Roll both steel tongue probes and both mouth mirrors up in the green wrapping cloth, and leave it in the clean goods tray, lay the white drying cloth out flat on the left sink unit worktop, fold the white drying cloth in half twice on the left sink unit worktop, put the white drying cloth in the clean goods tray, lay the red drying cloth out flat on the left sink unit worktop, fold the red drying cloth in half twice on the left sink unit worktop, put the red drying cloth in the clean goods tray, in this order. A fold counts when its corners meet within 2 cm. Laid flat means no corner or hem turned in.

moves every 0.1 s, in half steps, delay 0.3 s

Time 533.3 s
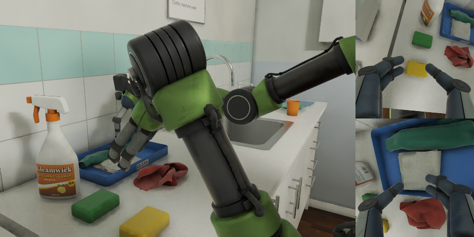C514 R457564473474595485550526583041t500470645i512528646m488528647e550535447 L480544372455582535543485589040t500529646i512472646m488472647e544570314

R502498497
hold
R503500502503500500500
R505506517510502497500
R507514536521504496500
R509522556531506494500
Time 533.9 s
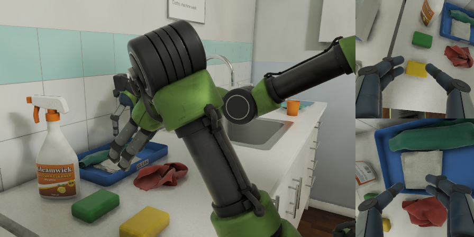C514 R457563472475596486550525583041t500470645i512528646m488528647e549535447 L480544372455582535543485589040t500529646i512472646m488472647e544570314

R509528569539508493500
R510532577543510491500
R511534580545510492500
R511534580545510492500
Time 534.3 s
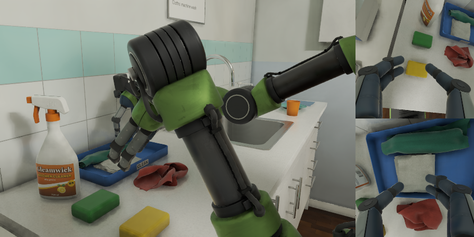C514 R458565479477597497552515584041t500470645i512528646m488528647e549535447 L480544372455582535543485589040t500529646i512472646m488472647e544570314

R510534571540508491500
R508536555532506492500
R504540534522504495500
R499542517
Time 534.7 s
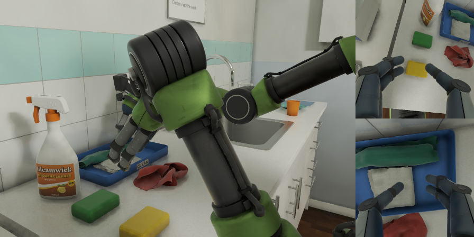C514 R460571492483596522557492582041t500470645i512528646m488528647e549535447 L480544372455582535543485589040t500529646i512472646m488472647e544570314

R498542503
R495536496
R496528489
R492518484
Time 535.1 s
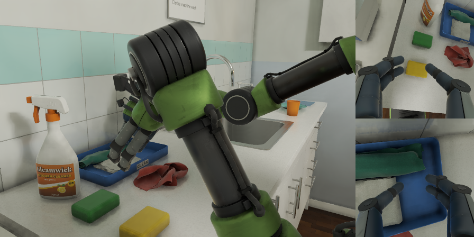C514 R460578499486593533558480579041t500470645i512528646m488528647e549535446 L480544372455582535543485589040t500529646i512472646m488472647e544570314

R492510481
R491506480
R489504479
R489504479
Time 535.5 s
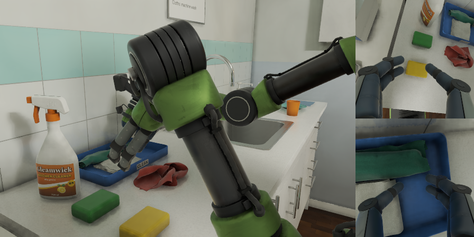C514 R459583497486593534558480579041t500470645i512528646m488528647e549536445 L480544372455582535543485589040t500529646i512472646m488472647e544570314

R489502479
R490500477
R489500476
R487500474
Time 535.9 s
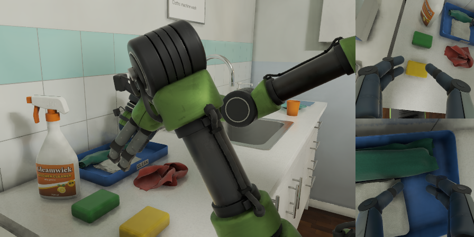C514 R457584494486593534558480579041t500471645i512528646m488528647e548536443 L480544372455582535543485589040t500529646i512472646m488472647e544570314

R489498476
R491498480
R496498486
hold
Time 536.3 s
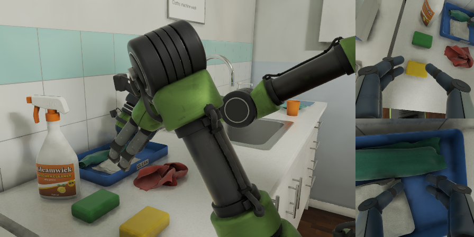C514 R454585491486593534558480579041t500471645i512528646m488528647e547536442 L480544372455582535543485589040t500529646i512472646m488472647e544570314

R501498496
hold
hold
R501490493496500502500t500501500m500499500
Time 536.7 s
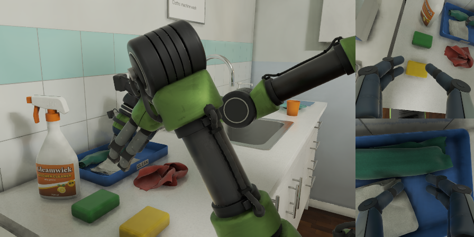C514 R453585489486593534558480579041t500471645i512528646m488528647e546536441 L480544372455582535543485589040t500529646i512472646m488472647e544570314

R499484489490500503500t500504499i500497499m500497499
R497478485482498506500t500503500i500497500m500497500
R495478478476498511500t500510500i500489500m500489500
R493486474474498520500t500511501i500489501m500489501
R490494471475500526500t500511500i500489500m500488500
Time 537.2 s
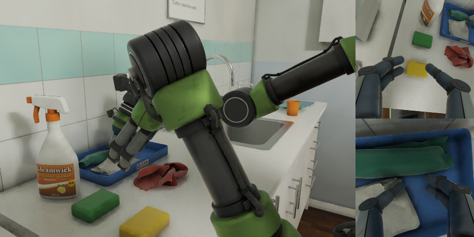C514 R452583488485594530558484580036t500473645i512527646m488526646e546535442 L480544372455582535543485589040t500529646i512472646m488472647e544570314

R488502473479500527500t500503500i500498500m500498500
R489506476485500522500t500505498i500495498m500495498
R490512477t500503500i500497500m500496500
R490514477t500504500i500496500
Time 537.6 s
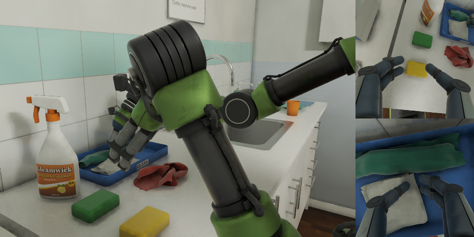C514 R450582483473595516559503581015t500484645i512516647m488515647e549538443 L480544372455582535543485589040t500529646i512472646m488472647e544570314

R492514481t500503501i500497501m500497501
R494512485t500501500i500499500m500499500
Rt500506498i500495499m500494498
Rt500511495i500491497m500491496
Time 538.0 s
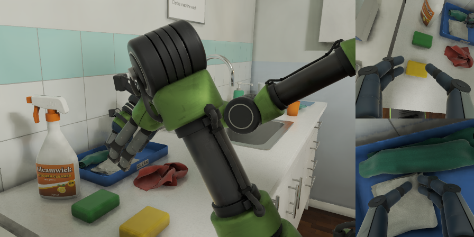C514 R448584480468594513558509581008t500487645i512513646m488512647e550540442 L480544372455582535543485589040t500529646i512472646m488472647e544570314

Rt500509496i500493497m500492497
Rt500504499i500496499m500496499
Rt500500501i500499500m500500501
Rt500498502i500501501m500501501
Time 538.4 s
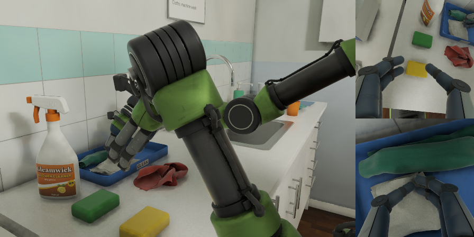C514 R447585479468594513558509581000t500495642i512507645m488505644e550540441 L480544372455582535543485589040t500529646i512472646m488472647e544570314

Rm500501501
R502498497t500498501m500501501
R502500497t500498501i500501501
R501500496
R501502496i500501501
R501502496m500501500
R501502496
R501502496
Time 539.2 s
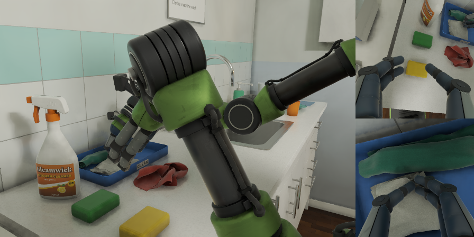C514 R447585479468594513558509581000t500492645i512508646m488507646e550540441 L480544372455582535543485589040t500529646i512472646m488472647e544570314

R501502496
R501504496
R502504497
R502506497
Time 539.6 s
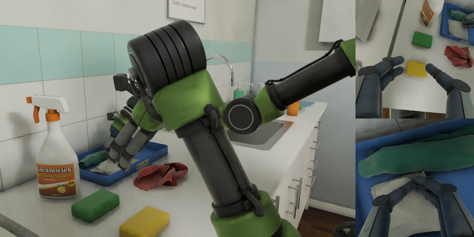C514 R447586478468594513558509581000t500492645i512508646m488508646e550540441 L480544372455582535543485589040t500529646i512472646m488472647e544570314

R501498498
hold
hold
hold
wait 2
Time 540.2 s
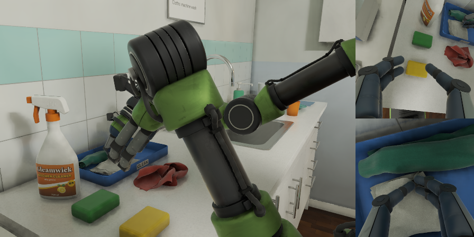C514 R447586478468594513558509581000t500492645i512508646m488507646e550540441 L480544372455582535543485589040t500529646i512472646m488472647e544570314

R502498497501500498500t500499501
R502498494502498494500t500497501i500503501m500502501
R501498493503498492500t500495501i500505501m500505501
R499500492503498492500t500495500
R497500490502498494500t500492500i500509500m500509500
R497500490504496495500t500497500i500506500m500506500
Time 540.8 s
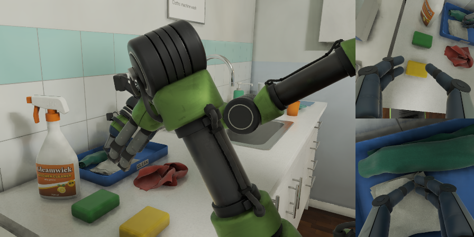C514 R447586478469594514558507581001t500490646i512508646m488508646e549539441 L480544372455582535543485589040t500529646i512472646m488472647e544570314

R496500489502496497500t500492500i500513500m500514500
R494498488502494497500t500497500i500509501m500510501
R496498486502494497500t500490500i500516500m500517500
R496500486502494497500t500496500i500510500m500511500
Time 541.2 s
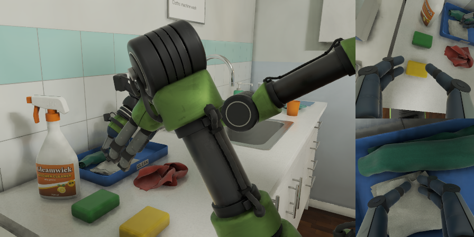C514 R446586477472595515557504582014t500484646i512515646m488514646e547538440 L480544372455582535543485589040t500529646i512472646m488472647e544570314

R496500486501494498500t500489500i500515499m500516499
R496498486503492500500t500495500i500509500m500511500
R497498485502492501500t500490500i500513499m500515500
R498498486500492500500i500502500m500511500
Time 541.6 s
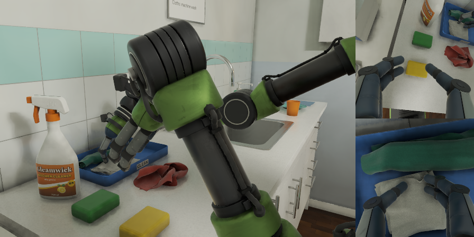C514 R445586475474595515554502584035t500476646i512529646m488527646e546536440 L480544372455582535543485589040t500529646i512472646m488472647e544570314

R500498487500494500500t500492500i500501501m500512500
R499498489499494502500i500497501
Rt500496500m500505501
Rm500500501
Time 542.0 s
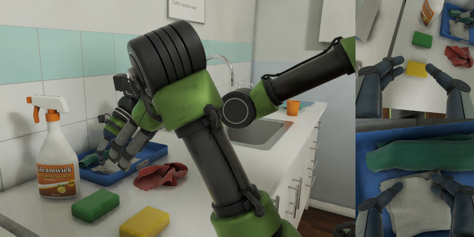C514 R444586473473595515551501586056t500467646i512539646m488541645e545535439 L480544372455582535543485589040t500529646i512472646m488472647e544570314

Rt500504500i500498500
R501498498500500500500t500508499i500496500m500494501
Rt500512498i500493499m500490500
Rt500510498i500493499m500490500
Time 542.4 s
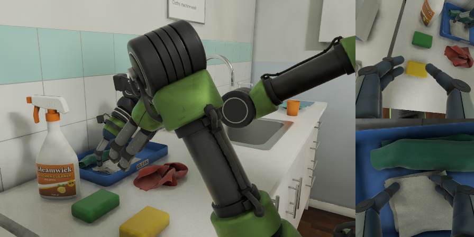C514 R444586472472595514549501587062t500463646i512537647m488546646e545535439 L480544372455582535543485589040t500529646i512472646m488472647e544570314

Rt500506499
Ri500496500m500495500
hold
Rt500500501
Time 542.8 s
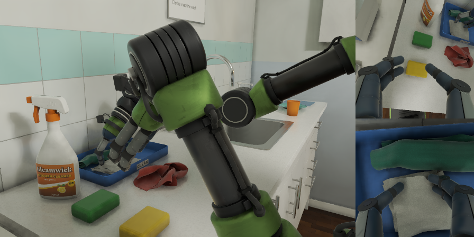C514 R444586472473595514549501587044t500474644i512531646m488538646e545535439 L480544372455582535543485589040t500529646i512472646m488472647e544570314

hold
R504498498t500499501
R504494498
R504490498
R504480498
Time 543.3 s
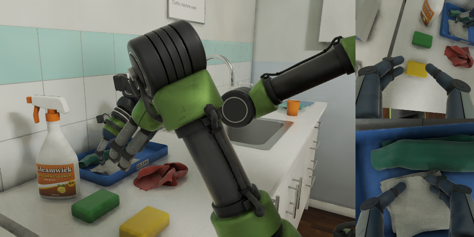C514 R444586472473595514549501587040t500475645i512528646m488536646e545535439 L480544372455582535543485589040t500529646i512472646m488472647e544570314

R502470497
R507454495497502500500t500493500i500503500m500497500
R511438493496504499500t500488500i500509500m500502500
R516424490493506499500
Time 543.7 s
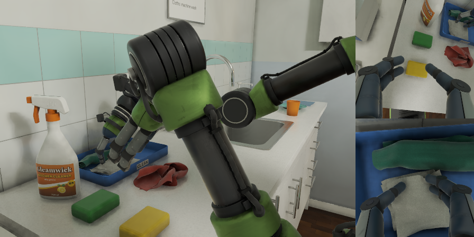C514 R444584472472595514549501587040t500474645i512528646m488535646e545535439 L480544372455582535543485589040t500529646i512472646m488472647e544570314

R517416488492506501500
R517424488492506501500
R513436490493504499500
R511458493
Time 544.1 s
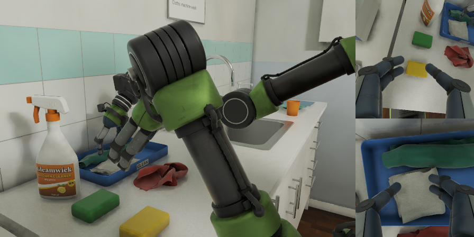C514 R446573471473596512551504586055t500463645i512536646m488536646e545536439 L480544372455582535543485589040t500529646i512472646m488472647e544570314

hold
hold
hold
hold
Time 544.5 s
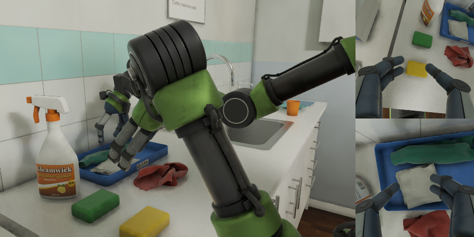C514 R447565469473596509553507585057t500463645i512537646m488536646e545536439 L480544372455582535543485589040t500529646i512472646m488472647e544570314

R507498491503494500500
R516498482505486497500t500501500
R525496471511476493500t500504500i500497500m500497500
R534494463515468491500t500502500m500498500
R539494457517464491500t500503500m500497500
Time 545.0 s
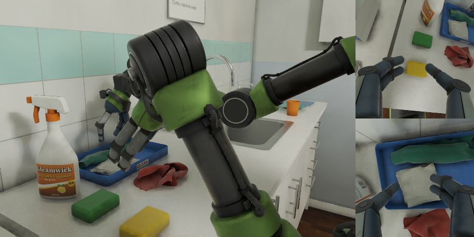C514 R448565469473596509551506586057t500463645i512537646m488536646e546536439 L480544372455582535543485589040t500529646i512472646m488472647e544570314

R542496454519460489500t500501500
R543496452517460488500t500503500i500499500m500498500
R543496455518460486500t500501500i500498500
R542496454517462488500t500503500m500498500
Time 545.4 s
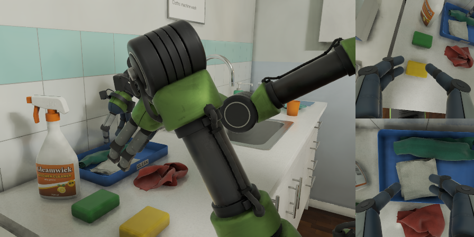C514 R453565463476596512536497593052t500465645i512534646m488534646e546539436 L480544372455582535543485589040t500529646i512472646m488472647e544570314

R532496466515470491500t500500501m500499500
R520498478
Rt500499500
Ri500500501
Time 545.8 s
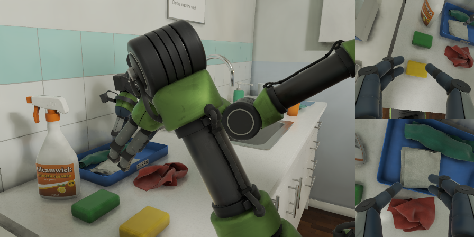C514 R459564456478596517514486598048t500468645i512533646m488533646e547543431 L480544372455582535543485589040t500529646i512472646m488472647e544570314

hold
hold
hold
hold
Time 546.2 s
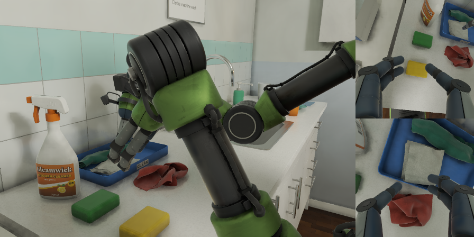C514 R461564454479596518509483598049t500467645i512533647m488532646e547543431 L480544372455582535543485589040t500529646i512472646m488472647e544570314

L501496498
Re497492500 L501492498e499492502
R501500498e501486498 L501484498e500484500
Re504480498 L503476500e500476500
Re505476497 L504468498e500468500
Re508470496 L504460498e500460500
Re508466496 L501454498e500454500
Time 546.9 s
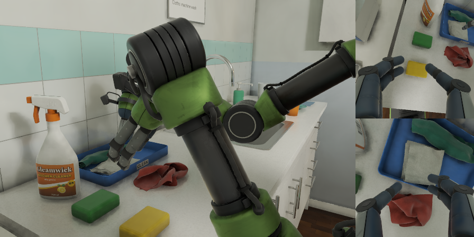C514 R461564454479596518509483598049t500467645i512533647m488532646e547542430 L480542372455582535543485589040t500529646i512472646m488472647e544568314

Re509462495 L501448498e500448500
Re511460496 L501446498e499446502
Re508458496 L503446500e499446502
Re508458496 L503446500e500446500
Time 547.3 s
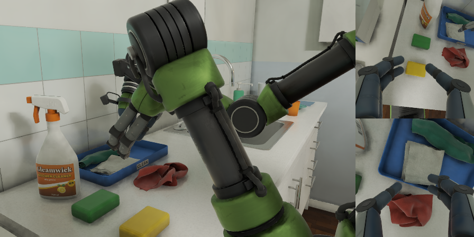C514 R461564454479596518509483598049t500467645i512533647m488532646e549537430 L480536372455582535543485589040t500529646i512472646m488472647e544561314

Re507458498 L503450500e500450500
Re505462497 L501454498e498454499
R503496500e504466498 L501460498e497462500
Re501472498 L501468498e497468500
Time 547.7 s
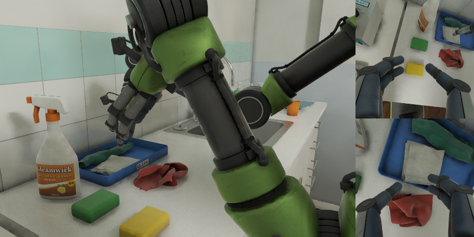C514 R461565454479596518509483598049t500467645i512533647m488532646e551531429 L480527372455582535543485589040t500529646i512472646m488472647e544552314

L501476498e497478500
hold
hold
hold
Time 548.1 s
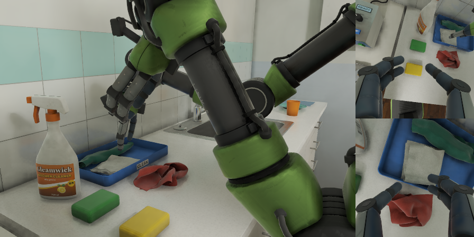C514 R461564455479596518509483598049t500467645i512533647m488532646e552526428 L480521372455582535543485589040t500529646i512472646m488472647e544547314

hold
R513500487507498501500t500501500i500499499
R525506474516496500500t500504499i500496499m500497499
R543514455526496500500t500503500i500496500m500497500 L504498498
R557520441533494500500i500498500m500498500
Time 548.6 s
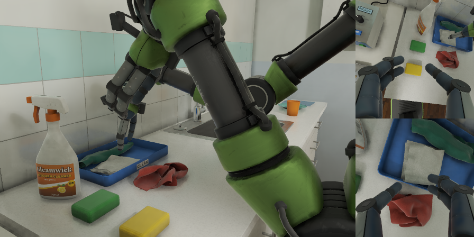C514 R461564455479596519509483598049t500467645i512533647m488532646e552526428 L480520372455582535543485589040t500529646i512472646m488472647e544546314

R566524435536492500500t500506499i500495499m500495499
R568526437536490500500t500500501i500499500m500500501
R565530447529488495500t500504500i500497500m500497500
R558536459523486490500t500500501
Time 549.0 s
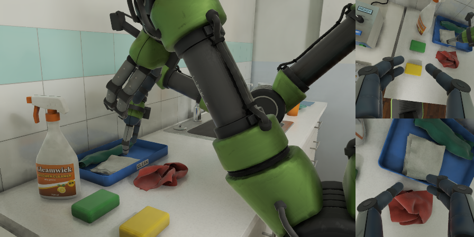C514 R467567448478593531506469595043t500470645i512529646m488530646e561536419 L480520372455582535543485589040t500529646i512472646m488472647e544546314

R547540473515484484500t500503500
R535542484508484483500t500507498i500495499m500495499
R523540493503488487500t500499500i500500501m500499500
R513538500502492491500t500498500i500501500
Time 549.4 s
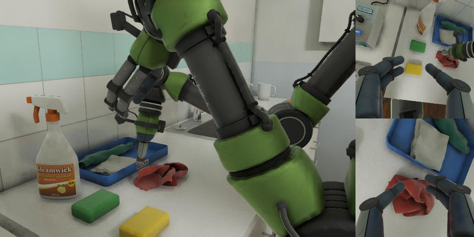C514 R477572440478587544498454589037t500473645i512526646m488527646e570543412 L480520372455582535543485589040t500529646i512472646m488472647e544546314

R508534503m500501501
R503530505i500501500
R501524506
R499518504
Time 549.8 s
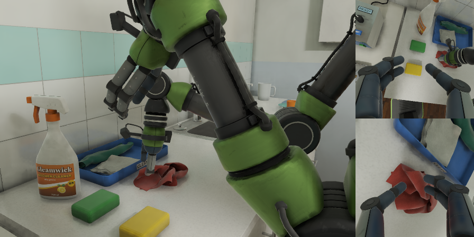C514 R481579439482587545489453587035t500474645i512526646m488526646e571544411 L480520372455582535543485589040t500529646i512472646m488472647e544546314

R499510502
hold
hold
R503500500
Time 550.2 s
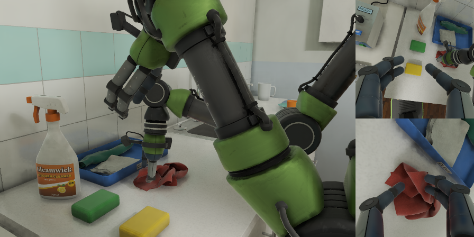C514 R481583440482587545488453587036t500473645i512526646m488526647e571544411 L480520372455582535543485589040t500529646i512472646m488472647e544546314

hold
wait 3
R502498501
hold
hold
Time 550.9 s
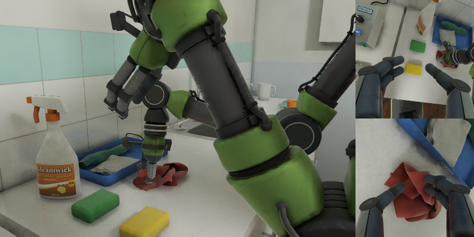C514 R480584440482587545488453587036t500473645i512526646m488526647e571544411 L480520372455582535543485589040t500529646i512472646m488472647e544546314

R500500500m500499500
R499502502t500504499i500497499m500496499
R499504502t500503500i500497500m500496500
R500504503t500508500i500491500m500491500
R500502503t500509501i500491501m500496501
R500502503t500507500m500492500
R499502502t500504500i500495500
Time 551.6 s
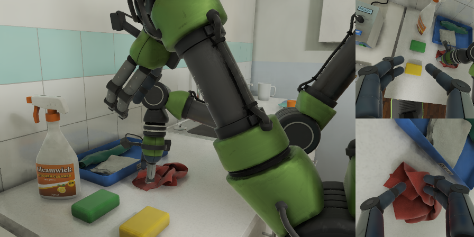C514 R480584440482587545488453587029t500476645i512523646m488522647e571544412 L480520372455582535543485589040t500529646i512472646m488472647e544546314

R499504502t500505500i500494500m500494500
R499504502i500494500m500495500
R500504503t500504500i500494500m500495500
Rt500505500i500494500m500494500
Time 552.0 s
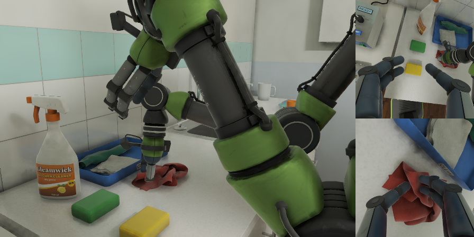C514 R480585441482587545488453587014t500484645i512515647m488515647e571544412 L480520372455582535543485589040t500529646i512472646m488472647e544546314

Rt500505500i500494500m500494500
Ri500494500m500494500
Rt500505500i500494499m500494499
R501498498t500505500i500493499m500494499
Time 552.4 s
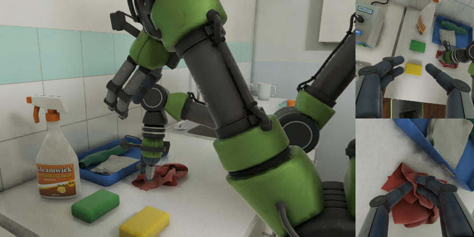C514 R479586441482587545488453587002t500489645i512508647m488509647e571544412 L480520372455582535543485589040t500529646i512472646m488472647e544546314

Rt500504499m500493499
Rt500505498i500494498m500495498
Rt500509496i500491496m500492497
Rt500513494i500489495m500490495
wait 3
R503490500
R503480500
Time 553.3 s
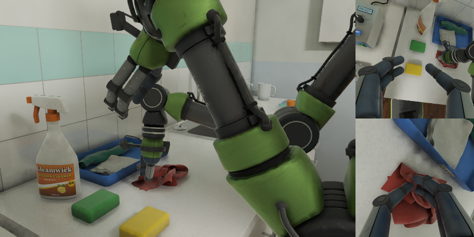C514 R479586441482587545488453587000t500491646i512505648m488505647e571544412 L480520372455582535543485589040t500529646i512472646m488472647e544546314

R504464498
R508452496
R511442496501502506500
R517434495501504511500
R522426495504506521500
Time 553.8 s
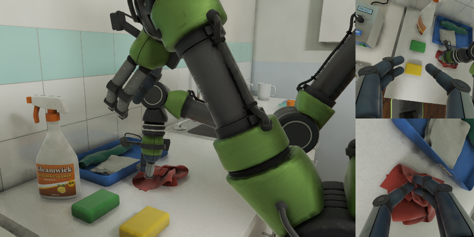C514 R480582441482587545488453587000t500491646i512505648m488505647e570543412 L480520372455582535543485589040t500529646i512472646m488472647e544546314

R528420497505508529500
R532414498507510536500
R535414497509512537500
R531424496507510533500
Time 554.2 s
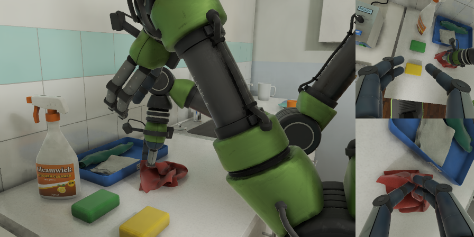C514 R482572440476585547494451587000t500491646i512505648m488505647e574546411 L480520372455582535543485589040t500529646i512472646m488472647e544546314

R524440496506508528500
R514462498
R508480499503504510500
hold
